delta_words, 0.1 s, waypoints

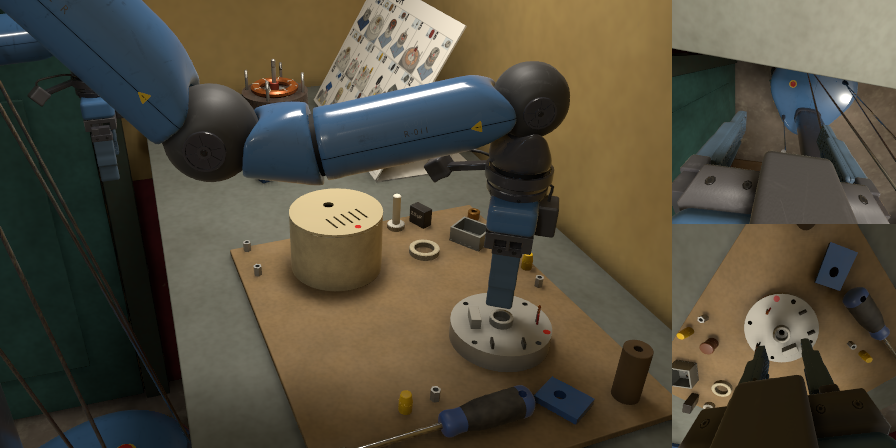R 189 464 642, -1 100 0, -28 0 -96, 44. L -393 502 1060, 0 100 0, 27 0 -96, 94. Base. Camera 1406, 0 51 86, 100 1 0

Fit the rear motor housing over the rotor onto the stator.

R right 6 down 25 away 2 tipaway 0 L right 0 B500499500
